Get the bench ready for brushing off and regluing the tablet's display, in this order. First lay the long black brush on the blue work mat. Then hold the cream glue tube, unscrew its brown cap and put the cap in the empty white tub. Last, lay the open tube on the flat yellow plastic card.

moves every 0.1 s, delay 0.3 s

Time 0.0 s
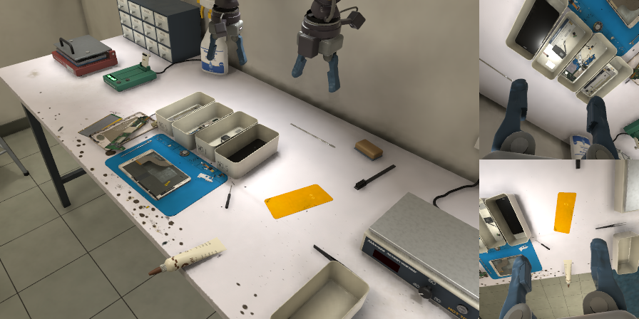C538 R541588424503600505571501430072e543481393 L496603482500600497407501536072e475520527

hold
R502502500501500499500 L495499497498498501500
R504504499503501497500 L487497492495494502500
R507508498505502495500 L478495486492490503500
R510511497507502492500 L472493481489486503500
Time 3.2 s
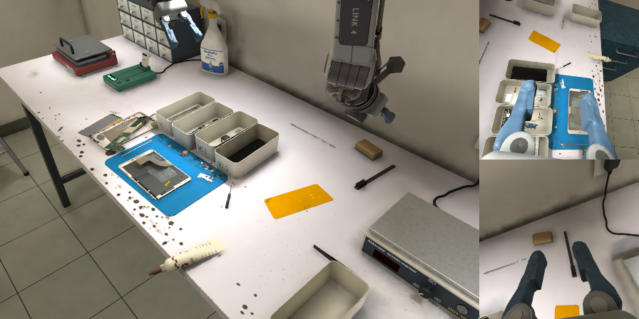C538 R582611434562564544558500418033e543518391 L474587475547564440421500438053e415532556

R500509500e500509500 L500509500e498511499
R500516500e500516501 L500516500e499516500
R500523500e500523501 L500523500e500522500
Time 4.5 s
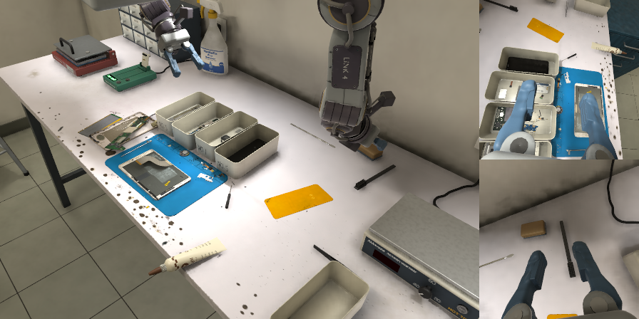C538 R582631434562564544558500418033e543538392 L474607475547564440421500438053e414551555

R500523500e500523499 L500523500e500524500
R500524500e500524500 L500524500e500524500
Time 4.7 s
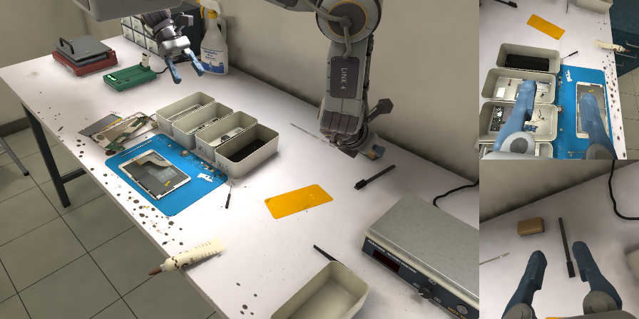C538 R582636434562564544558500418033e543544392 L474612475547564440421500438053e414558555

R500524500e500524501 L500524500e500524500
R500523500e500524500 L500523500e500524500
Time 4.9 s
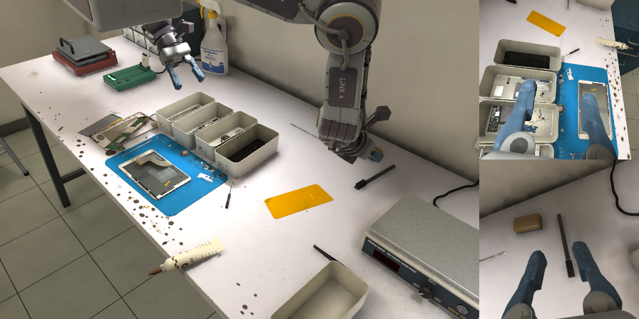C538 R582641434562564544558500418033e543548392 L474616475547564440421500438053e414562555

R500524500e500524500 L500524500e500524500
R500522500e500523499 L500522500e500523501
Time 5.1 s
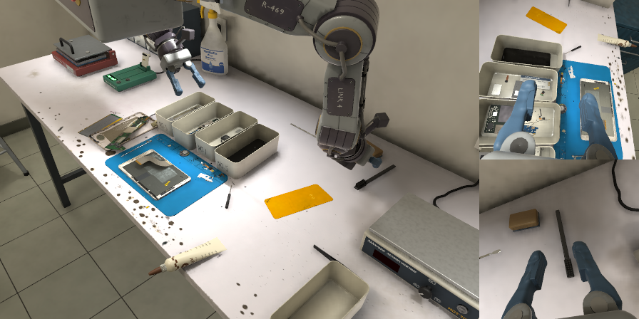C538 R582645434562564544558500418033e543553392 L474621475547564440421500438053e414567555

R500518500e501519497 L500518500e500521502
R500511500 L500511500e500514502
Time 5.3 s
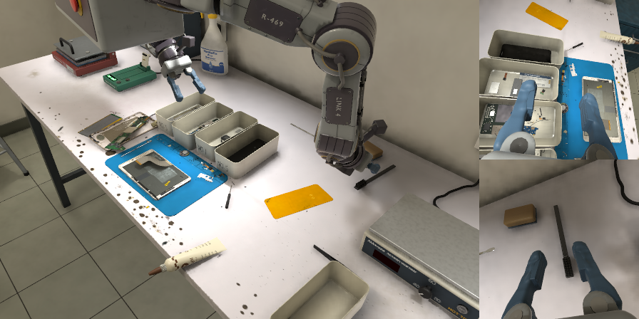C538 R582649434562564544558500418033e543557392 L474625475547564440421500438053e414571555

hold
hold
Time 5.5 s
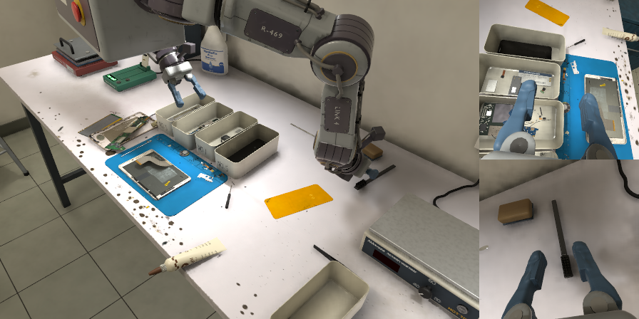C538 R582653434562564544558500418033e543561392 L473629475547564440421500438053e414575556

R500500500
hold
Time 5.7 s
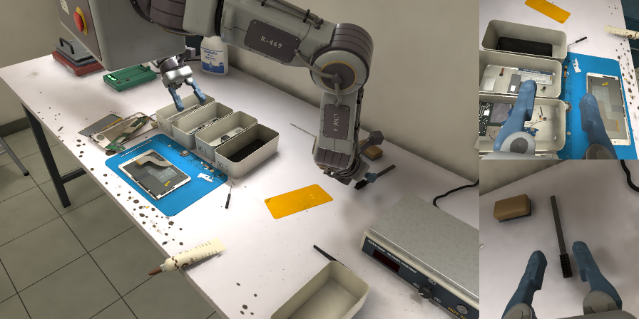C538 R582655434562564544558500418033e543562391 L474630475547564440421500438053e414576556

hold
R500507499500499500500
R499514499500499500494
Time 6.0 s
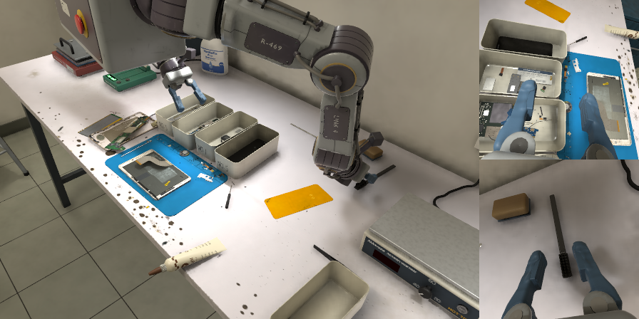C538 R582655434562564544558500418033e543562391 L474631475547564440421500438053e415577556

R499519499
R499517499
R499511500
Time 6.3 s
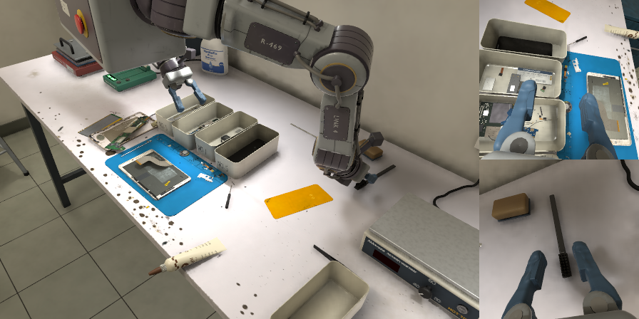C538 R582655434562564544558500419033e543562391 L474631474547564440421500438053e415577556

hold
L500500500
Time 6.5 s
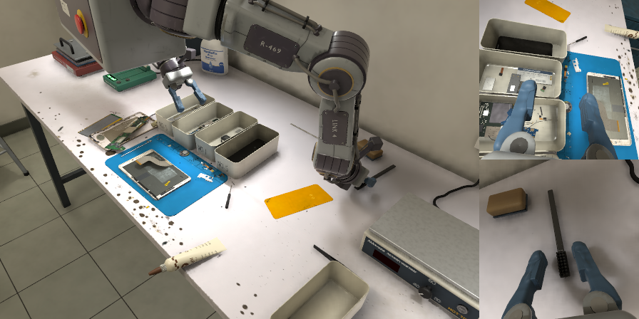C538 R582659433562564545559500419028e542565393 L474631474547564440421500438053e415577556

R500500500500500500481
hold
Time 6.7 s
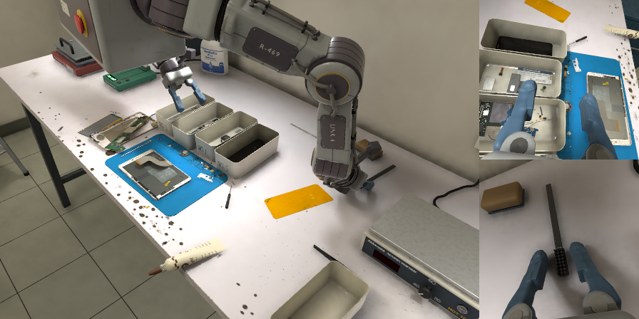C538 R582661433562564545559500419027e542568394 L474631475547564440421500438053e415577556

hold
hold
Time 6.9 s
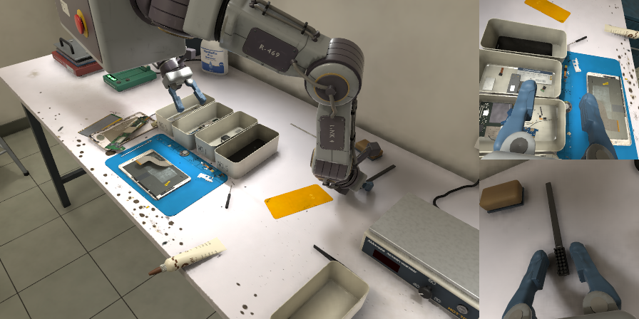C538 R582662433562564545559500419025e542568394 L474631475547564440421500438053e415577556

hold
hold
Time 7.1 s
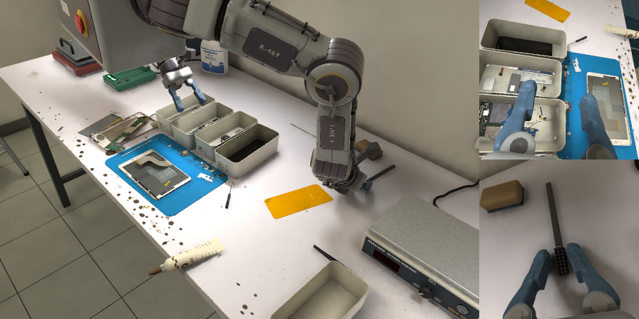C538 R582661433562564545559500419011e542568394 L473631475547564440421500438053e415577556

R500500500500500500497
hold
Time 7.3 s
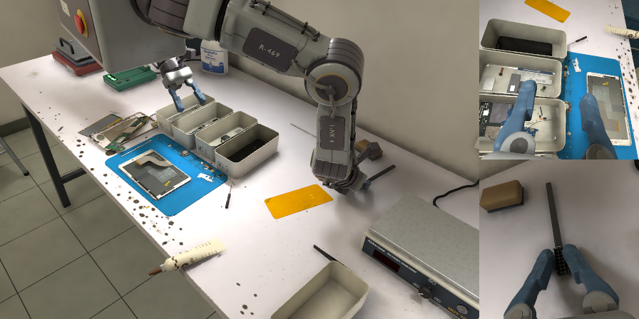C538 R582661433562564545559500419010e542568394 L473631475547564440421500438053e415577556

hold
hold
hold
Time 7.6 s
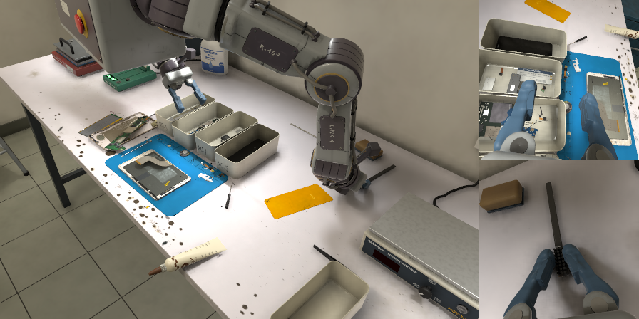C538 R582661433562564545559500419010e542568394 L473631475547564440421500438053e415577556

R501484500
R501467499
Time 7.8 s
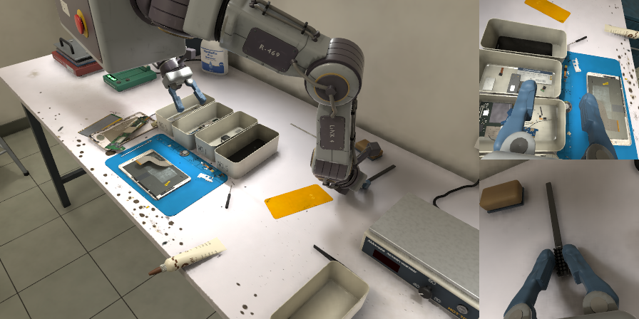C538 R582661433562564545559500419010e542568394 L473631475547564440421500438053e415577556

R501451499
R500446500
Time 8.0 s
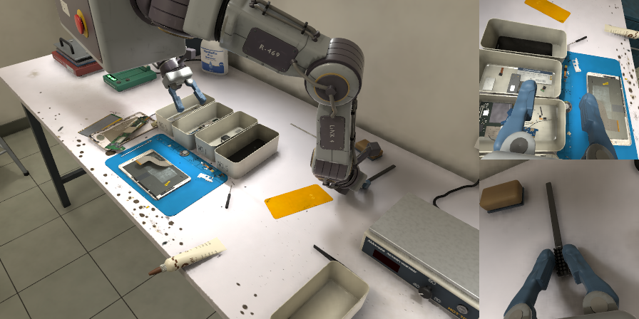C538 R582661433562564545559500419010e542568394 L473631475547564440421500438053e415577556

R500451501
R500461502
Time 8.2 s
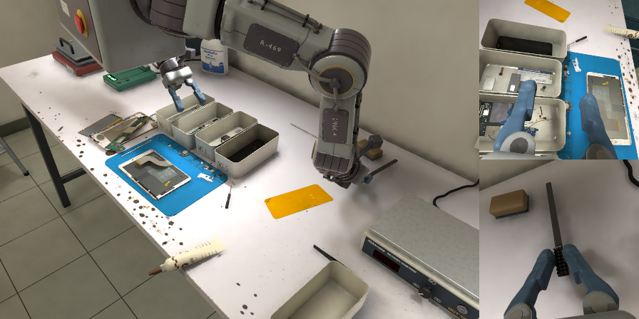C538 R582652433562564545558500419010e543559389 L474631475547564440421500438053e414577556

R500477501
hold
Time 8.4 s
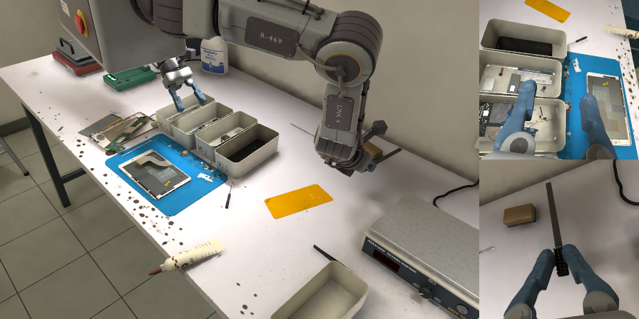C538 R582644433562565544558500419010e543555386 L474631474547564440421500438053e414577556

hold
hold
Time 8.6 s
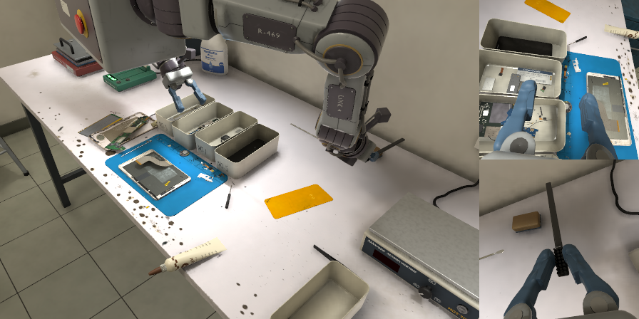C538 R582638433562564545558500419010e542549381 L473631474547564440421500438053e414577556

B500500499
B496503493
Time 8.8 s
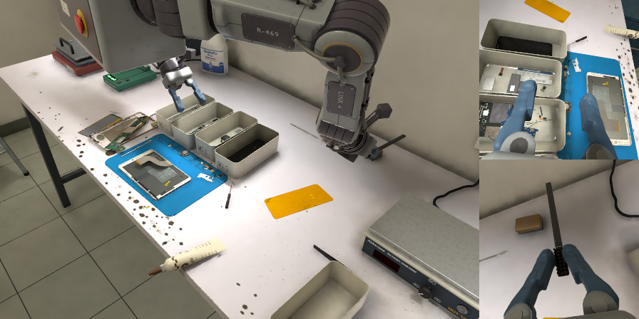C538 R582637433562565545559500419010e541548380 L473631475547564440421500438053e414577556

B490509481
B483517467
R497501500 B476524455
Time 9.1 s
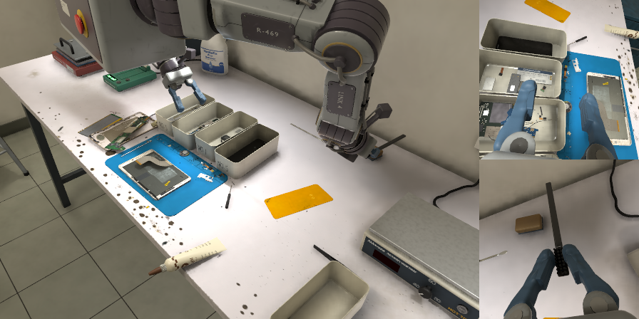C538 R582637433562564545559500419010e541548379 L474631475547564440421500438053e415577556

B470529444
B466533435
